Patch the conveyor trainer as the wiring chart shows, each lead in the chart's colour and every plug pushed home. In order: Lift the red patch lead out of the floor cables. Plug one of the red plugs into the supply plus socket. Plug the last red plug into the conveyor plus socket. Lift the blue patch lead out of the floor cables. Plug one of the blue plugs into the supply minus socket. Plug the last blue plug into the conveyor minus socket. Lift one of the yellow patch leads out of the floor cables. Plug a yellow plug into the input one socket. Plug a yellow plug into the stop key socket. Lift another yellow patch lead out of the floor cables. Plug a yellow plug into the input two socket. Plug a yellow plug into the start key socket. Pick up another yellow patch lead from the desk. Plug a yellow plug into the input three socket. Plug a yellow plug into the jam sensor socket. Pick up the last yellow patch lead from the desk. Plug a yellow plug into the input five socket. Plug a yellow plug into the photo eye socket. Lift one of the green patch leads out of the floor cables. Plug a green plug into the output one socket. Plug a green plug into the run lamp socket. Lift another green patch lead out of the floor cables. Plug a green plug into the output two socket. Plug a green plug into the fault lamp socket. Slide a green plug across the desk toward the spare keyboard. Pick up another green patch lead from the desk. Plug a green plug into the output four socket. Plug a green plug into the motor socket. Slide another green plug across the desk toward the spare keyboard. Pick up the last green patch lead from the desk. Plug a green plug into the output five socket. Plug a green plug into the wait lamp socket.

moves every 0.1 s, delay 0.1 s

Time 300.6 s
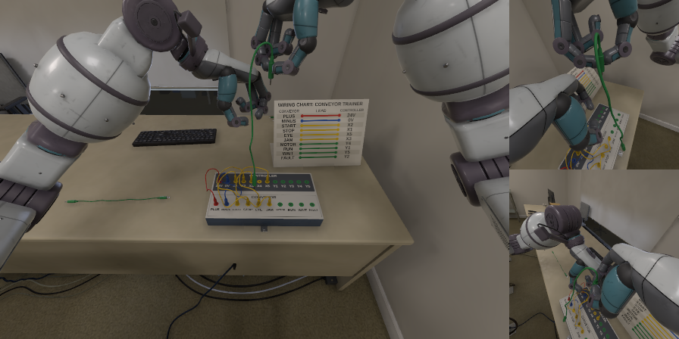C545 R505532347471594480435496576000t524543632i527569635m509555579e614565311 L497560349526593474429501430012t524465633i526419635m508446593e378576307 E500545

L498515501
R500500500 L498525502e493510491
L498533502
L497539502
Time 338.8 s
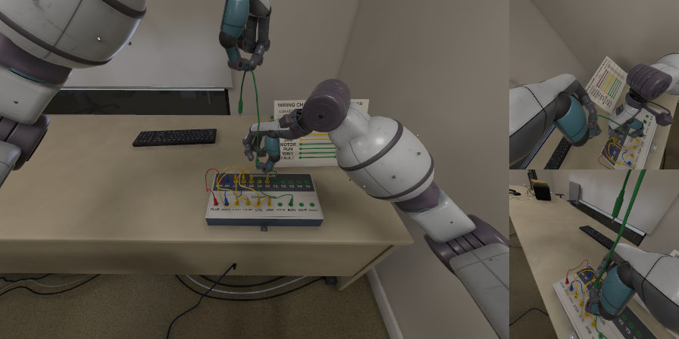C545 R498595350472594479444502583012t524536633i526580635m509555593e615603291 L495533355500600500441500419000t524452634i528436635m509445579e387544319 E500545

Rt500504500i501496500
Ri501496500
Rt500502500i500496500
Rt500502500i500496500
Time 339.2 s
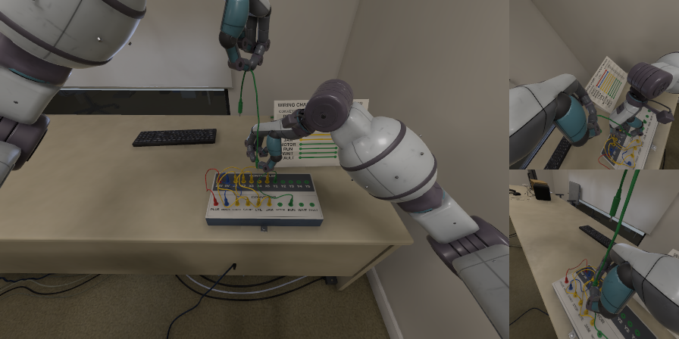C545 R499595350472594479444502583005t525540633i527575635m509555593e616603290 L495533355500600500441500419000t524452634i528436635m509445579e387544319 E500545

Rt500503500i500496500
Rt499504500i500496500
Rt500504500i501496501
Rt500499500i500500501
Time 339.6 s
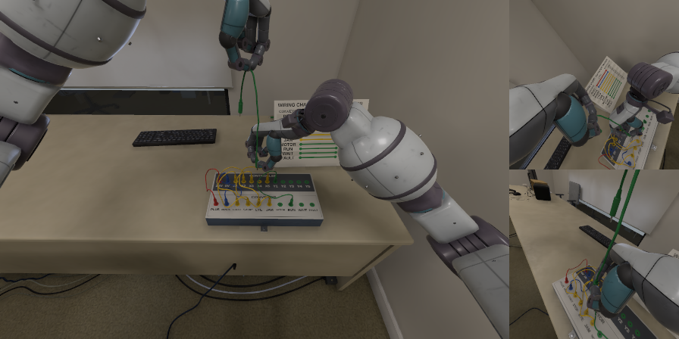C545 R499595350472594479444502583000t524542633i527571635m509555593e616603291 L495533355500600500441500419000t524452634i528436635m509445579e387544319 E500545

Rt501503498i501496498m500500498
Rt501508495i501492494m500499496
Rt502512494i502489493
Ri502491495m500500496
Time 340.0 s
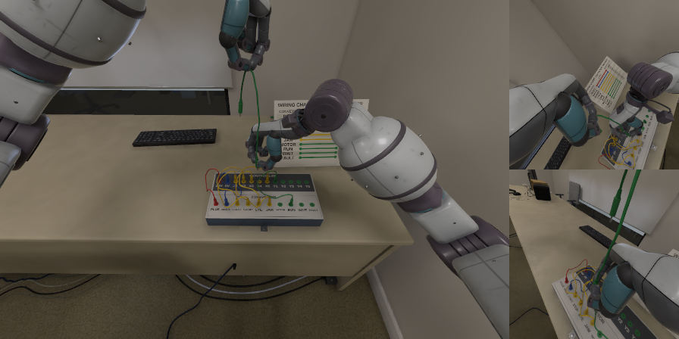C545 R499595350472594479444502583000t524543632i527570634m509554590e616603290 L495533355500600500441500419000t524452634i528436635m509445579e387544319 E500545

Rt501512495i502490495m500500496
Rm500500496
R501499500m500500496
R502497500t502511495i502489494m500500496 L498501499
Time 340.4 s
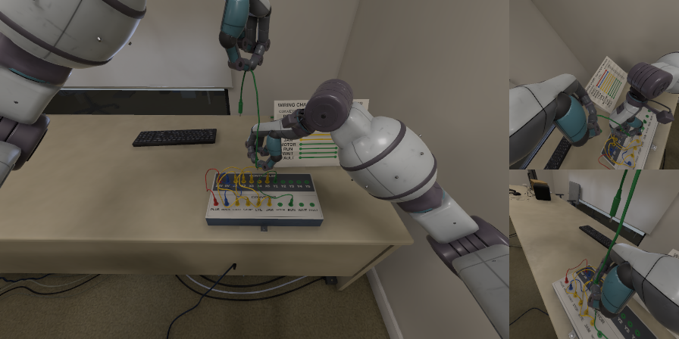C545 R499595350472594479444502583000t524544632i527570635m509554585e616603290 L495533355500600500441500419000t524452634i528436635m509445579e387544319 E500545

R504494500501499500500 L496502498499501499500
R508488499m500500496 L492504496498502499500
R512482498501498500500 L488505494498503498500
R517475497501498501500 L484507492498504497500
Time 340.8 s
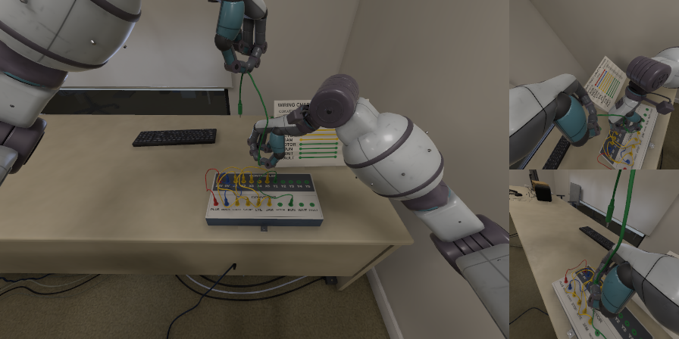C545 R502591349472594480443500582000t524544632i528570635m509554580e618601290 L492534353501600498439499421000t524452634i528436635m509445579e384547317 E500545

R521470497501497501500m500502499 L481510491497506496500
R524463496501496501500 L480513489496507496500
R525460496501496501500 L481515489495508495500
R521457497501496501500 L485518489494509494500
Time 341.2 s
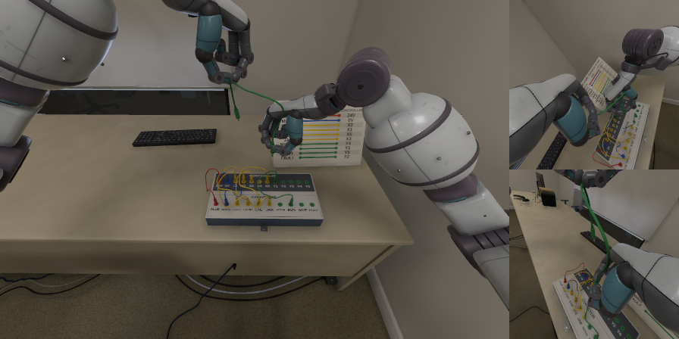C545 R512576348471594481439497579000t524544632i528570635m509556579e624594290 L485539349507600493431500427000t524452634i528436635m509445579e375555310 E500545

R515456497500496501500 L489521490493510494500
R507455498500497500500 L496523493493510494500
R499455499500498500500 L503525496492510494500
R491453500 L510525497492509495500
